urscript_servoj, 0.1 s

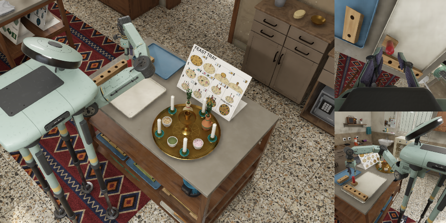R joints 29 112 -84 96 -68 93 -50, 692 194 963, 0 0 -100, -87 -49 0, 39. Torso joints 621. Base. Camera -315 -1086 2377, 46 43 -78, 69 -73 1
servoj([0.5027, 1.9516, -1.4692, 1.6811, -1.1801, 1.6232, -0.8767])
rq_move(172)
set_torso([0.621])
set_base([0.000, 0.000, 0.0000])

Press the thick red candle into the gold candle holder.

servoj([0.5037, 1.9469, -1.4732, 1.6845, -1.1849, 1.6184, -0.8767])
